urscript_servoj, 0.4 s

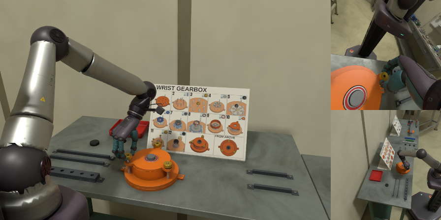R joints -19 49 -46 92 -148 -93 -11, 429 -66 101, 0 0 -100, -89 45 0, 22, tips 15 27 124, 23 63 126, 6 63 125, -10 43 56, -22 42 51. Torso joints 715. Base. Camera -298 -445 586, 89 29 -36, 30 -95 -1
servoj([-0.3288, 0.8593, -0.8041, 1.5992, -2.5759, -1.6273, -0.1941])
rq_move(197)
set_thumb([0.015, 0.027, 0.124])
set_index([0.023, 0.063, 0.126])
set_middle([0.006, 0.063, 0.125])
set_ring([-0.010, 0.043, 0.056])
set_little([-0.022, 0.042, 0.051])
set_torso([0.715])
set_base([0.000, 0.000, 0.0000])

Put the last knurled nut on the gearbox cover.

servoj([-0.3232, 0.8776, -0.7957, 1.6022, -2.5652, -1.6094, -0.2001])
rq_move(237)
set_thumb([0.017, 0.039, 0.121])
set_index([0.023, 0.056, 0.123])
set_middle([0.006, 0.059, 0.123])
set_ring([-0.010, 0.044, 0.056])
set_little([-0.021, 0.041, 0.052])
set_base([0.000, 0.000, 0.0001])
